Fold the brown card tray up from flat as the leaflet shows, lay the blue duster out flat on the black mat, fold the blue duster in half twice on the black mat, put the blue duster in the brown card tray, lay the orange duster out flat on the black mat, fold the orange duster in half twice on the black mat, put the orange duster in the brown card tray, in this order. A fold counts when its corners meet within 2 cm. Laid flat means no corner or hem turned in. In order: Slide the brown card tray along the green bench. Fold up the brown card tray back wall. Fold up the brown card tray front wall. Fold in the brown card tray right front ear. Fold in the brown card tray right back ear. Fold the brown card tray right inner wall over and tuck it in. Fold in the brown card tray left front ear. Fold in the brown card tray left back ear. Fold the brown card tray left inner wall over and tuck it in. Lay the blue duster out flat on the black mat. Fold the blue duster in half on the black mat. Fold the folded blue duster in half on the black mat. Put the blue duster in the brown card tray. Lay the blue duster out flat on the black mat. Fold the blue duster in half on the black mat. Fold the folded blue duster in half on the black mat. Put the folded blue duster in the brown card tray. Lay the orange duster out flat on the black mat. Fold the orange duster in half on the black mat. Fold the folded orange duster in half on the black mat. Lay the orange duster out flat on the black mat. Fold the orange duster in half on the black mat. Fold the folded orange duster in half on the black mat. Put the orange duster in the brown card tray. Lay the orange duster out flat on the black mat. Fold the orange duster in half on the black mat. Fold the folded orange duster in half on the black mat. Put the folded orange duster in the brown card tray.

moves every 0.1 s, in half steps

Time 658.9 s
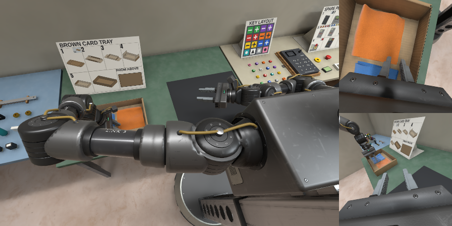C561 R544653362410535526528500596041e666646373 L446697337539592509523500403025e436592285

L530500505493500519500
L536500504490500525494
L540498503489500527500
L542498505489502527495
L541502507487502526500
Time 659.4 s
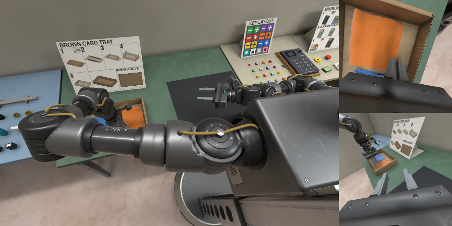C561 R544653362410535526528500596041e666646373 L454697338520598501523497403007e436592288

L543504507487502526500
L543510507490500525500e511502565
L544516505492500521500
L534520504
L524522504497500504503
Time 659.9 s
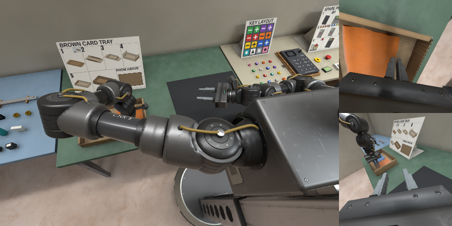C561 R544653362410535526528500596041e666646373 L464700340502600494524493403006e439593302

L511520504500500500503
L506520501500500500503
L500516500500500500497
L500512500
L501508496
